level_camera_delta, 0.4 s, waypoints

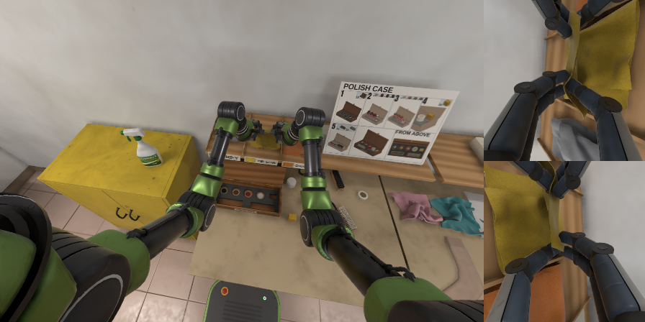R 155 613 623, -29 56 78, 9 -79 61, 0, tips 0 -10 146, 12 1 147, -12 1 147. L 70 614 632, 50 56 66, -9 79 -60, 0, tips 0 9 146, 12 -2 147, -12 -3 148. Base. Camera 1811, 0 80 59, 100 0 0

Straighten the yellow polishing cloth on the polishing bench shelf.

R502522478494501500500t500511495i500491496m500491496 L501521478494499502501t500487494i500509496m500511495 B500500500
